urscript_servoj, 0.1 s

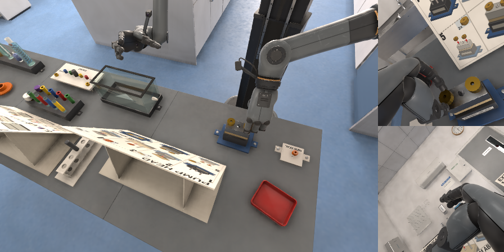R joints 2 48 -52 73 35 71 83, 472 -254 1077, 30 94 16, 84 -34 42, 96, tips 17 -13 122, 29 106 123, 6 107 125, -18 107 121. L joints 3 30 -59 94 -20 -66 92, 433 132 891, -1 0 -100, -93 -36 1, 8, tips 13 -29 123, 25 -63 124, 6 -44 70, -13 -40 62. Torso joints 910. Base. Camera 783 195 1420, -39 -37 -85, -58 81 -8
servoj([0.0349, 0.8449, -0.9090, 1.2800, 0.6159, 1.2315, 1.4455]) # right
rq_move(0) # right
set_thumb([0.017, -0.013, 0.122]) # right
set_index([0.029, 0.106, 0.123]) # right
set_middle([0.006, 0.107, 0.125]) # right
set_ring([-0.018, 0.107, 0.121]) # right
servoj([0.0561, 0.5305, -1.0214, 1.6412, -0.3474, -1.1578, 1.6032]) # left
rq_move(234) # left
set_thumb([0.013, -0.029, 0.123]) # left
set_index([0.025, -0.063, 0.124]) # left
set_middle([0.006, -0.044, 0.070]) # left
set_ring([-0.013, -0.040, 0.062]) # left
set_torso([0.910])
set_base([0.000, 0.000, 0.0000])

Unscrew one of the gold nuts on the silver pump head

servoj([0.0377, 0.8429, -0.9106, 1.2741, 0.6160, 1.2348, 1.4485]) # right
servoj([0.0506, 0.2859, -0.9277, 1.4962, -0.4183, -1.4689, 1.8710]) # left
rq_move(255) # left
set_thumb([0.021, -0.050, 0.116]) # left
set_index([0.023, -0.043, 0.116]) # left
set_middle([0.006, -0.044, 0.067]) # left
set_ring([-0.013, -0.040, 0.059]) # left
set_base([0.000, 0.000, -0.0001])
